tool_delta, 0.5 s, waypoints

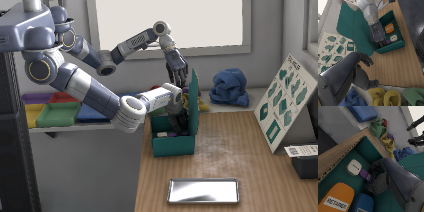R 29 788 1824, 21 98 1, -5 0 100, 34, tips 15 23 124, 24 71 126, 7 72 125, -10 43 56, -22 42 51. L 33 639 2009, 5 98 19, -43 -15 89, 51, tips 15 -13 124, 24 -80 125, 6 -80 125, -10 -40 67, -22 -39 59. Base. Camera 810, -2 34 94, 100 6 0

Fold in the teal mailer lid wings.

R484486415500498500501t500500500i500500500m500500500r500498506l501498505 L500500500500500500501t499501500i500501500m500500500r500500500l501500500 B500500500
